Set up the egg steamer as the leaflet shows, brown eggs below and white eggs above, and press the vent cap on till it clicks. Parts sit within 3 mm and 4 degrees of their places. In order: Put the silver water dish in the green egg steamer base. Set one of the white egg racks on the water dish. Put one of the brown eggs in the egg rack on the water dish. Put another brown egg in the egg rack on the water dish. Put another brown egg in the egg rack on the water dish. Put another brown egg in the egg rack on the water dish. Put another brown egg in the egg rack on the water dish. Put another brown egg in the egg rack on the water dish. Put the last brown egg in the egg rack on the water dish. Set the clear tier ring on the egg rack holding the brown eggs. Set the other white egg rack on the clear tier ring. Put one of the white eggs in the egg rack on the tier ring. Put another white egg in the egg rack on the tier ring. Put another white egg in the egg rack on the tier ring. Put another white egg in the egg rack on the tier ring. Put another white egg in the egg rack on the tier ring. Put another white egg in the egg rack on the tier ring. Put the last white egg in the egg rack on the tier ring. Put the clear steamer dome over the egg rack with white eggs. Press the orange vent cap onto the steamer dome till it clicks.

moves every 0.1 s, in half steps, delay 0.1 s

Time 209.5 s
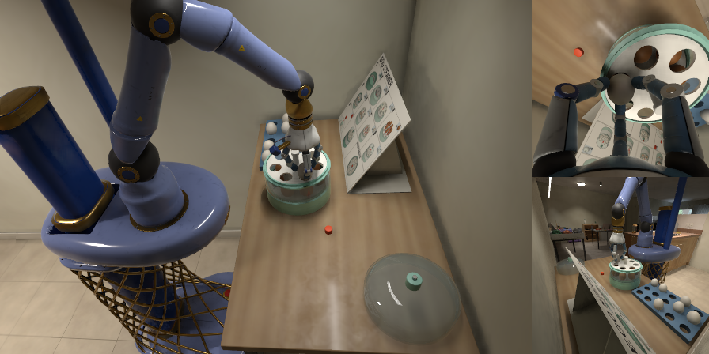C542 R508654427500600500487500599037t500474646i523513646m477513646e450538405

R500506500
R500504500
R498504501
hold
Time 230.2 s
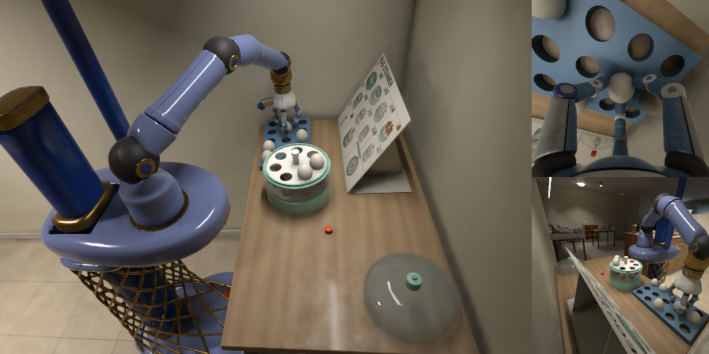C542 R497681523499600500515500599037t500473646i524513646m478512646e462581460

Ri494497499
Rm506497498
hold
hold
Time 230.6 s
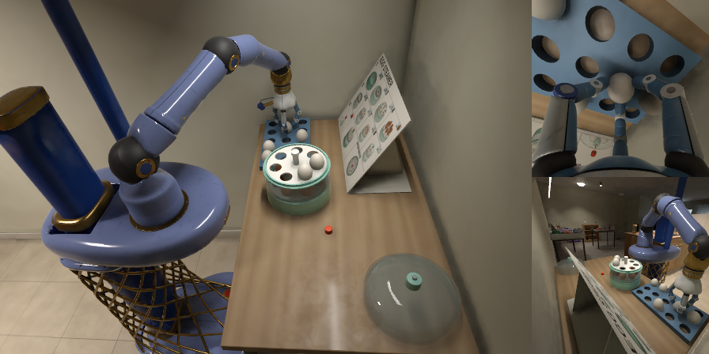C542 R497681523499600500515500599037t500474646i524514647m478513646e462581460

R499490498
R500480500
R500464500
R498450501
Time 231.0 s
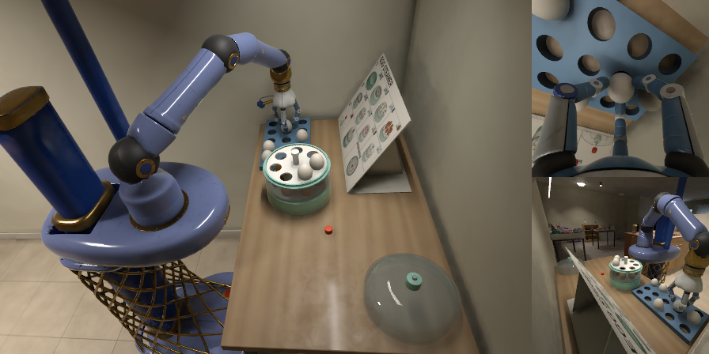C542 R497676523499600500515500599037t500474646i524514647m478513646e461579460

R499442498
R500442496
R500444491
R503444483500502500500
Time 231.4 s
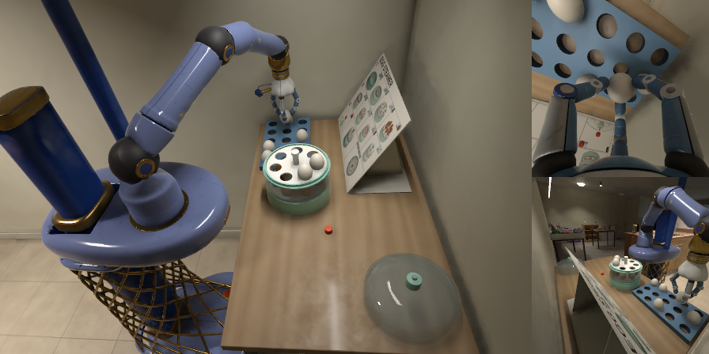C542 R497665523499600501515500599037t500474646i524514647m478513646e460574458

R509446467500506500500t500505499i493496497
R513450449498510501500t500504499i494496497m505498498
R519452429498514501500i493496497m506498498
R522454416500516500500t500505498m507497498
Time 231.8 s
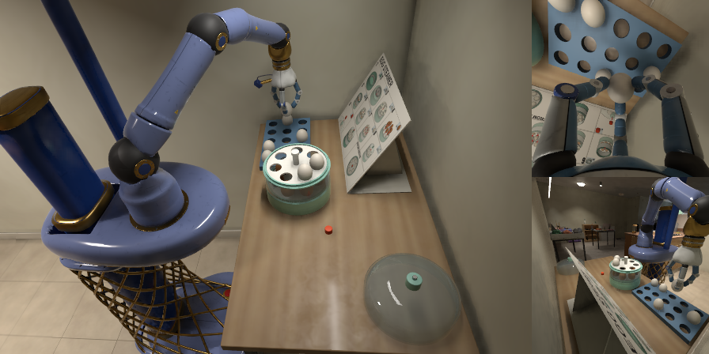C542 R500653512500600500522500598037t500474646i523513646m478513646e458561448

R522454412500516500500t500506498i492495497m508497498
R523454414499516503500i491495497
R524456415499516503500m508496497
R521458414498514501500
